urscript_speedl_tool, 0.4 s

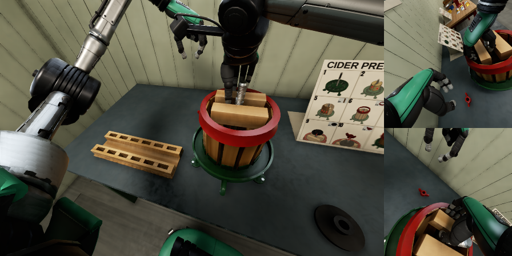R 86 213 318, 3 100 -6, 28 5 96, 47, tips 15 16 124, 21 78 125, 4 78 125, -13 78 122, -28 80 109. L -13 151 475, 0 100 0, -100 0 -3, 26, tips 14 -22 124, 24 -62 125, 7 -62 125, -10 -42 56, -21 -41 51. Base. Camera 472, -6 73 68, 100 9 0

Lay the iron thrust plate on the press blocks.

speedl(in_tool([-0.005, -0.006, -0.084, 0.00, 0.00, 0.00]), a=5) # right
rq_move(130) # right
set_thumb([0.000, 0.000, 0.000]) # right
set_index([0.000, 0.000, 0.000]) # right
set_middle([0.000, 0.000, 0.000]) # right
set_ring([0.000, 0.000, 0.000]) # right
set_little([0.000, 0.000, 0.000]) # right
speedl(in_tool([0.000, 0.000, 0.000, 0.00, 0.00, 0.00]), a=5) # left
rq_move(186) # left
set_thumb([0.000, 0.000, 0.000]) # left
set_index([0.000, 0.000, 0.000]) # left
set_middle([0.000, 0.000, 0.000]) # left
set_ring([0.000, 0.000, 0.000]) # left
set_little([0.000, 0.000, 0.000]) # left
set_base([0.000, 0.000, 0.000])
